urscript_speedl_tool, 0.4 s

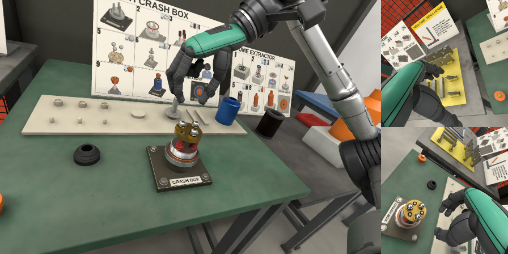R 40 130 325, 0 100 0, -97 0 -22, 30, tips 15 24 124, 24 70 125, 6 70 125, -10 40 66, -21 39 60. L -248 -19 73, 0 100 0, 63 0 -77, 96, tips 15 12 123, 21 -106 124, 4 -106 125, -13 -107 122, -28 -104 102. Base. Head -42 14. Camera 266, 15 51 84, 96 -27 0

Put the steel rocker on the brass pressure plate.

speedl(in_tool([-0.155, -0.008, -0.003, 0.00, -0.01, 0.22]), a=5) # right
rq_move(175) # right
set_thumb([0.000, 0.000, 0.000]) # right
set_index([0.000, 0.000, 0.000]) # right
set_middle([0.000, 0.000, 0.000]) # right
set_ring([0.000, 0.000, 0.000]) # right
set_little([0.000, 0.000, 0.000]) # right
speedl(in_tool([0.000, 0.000, 0.000, 0.00, 0.00, 0.00]), a=5) # left
rq_move(0) # left
set_thumb([0.000, 0.000, 0.000]) # left
set_index([0.000, 0.000, 0.000]) # left
set_middle([0.000, 0.000, 0.000]) # left
set_ring([0.000, 0.000, 0.000]) # left
set_little([0.000, 0.000, 0.000]) # left
set_base([0.000, 0.000, 0.000])
set_head([0.00, 0.00])
